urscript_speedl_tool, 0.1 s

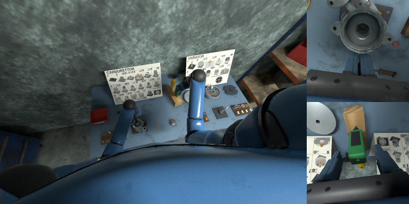R 202 691 462, -13 95 30, -92 0 -40, 70. L -123 845 302, 6 100 3, -98 7 -21, 8. Base. Camera 931, 0 89 46, 100 0 0

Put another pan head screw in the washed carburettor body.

speedl(in_tool([0.000, 0.000, 0.000, 0.00, 0.00, 0.00]), a=5) # right
rq_move(65) # right
speedl(in_tool([0.001, -0.005, 0.016, 0.00, 0.00, 0.00]), a=5) # left
rq_move(255) # left
set_base([0.000, 0.000, 0.00])
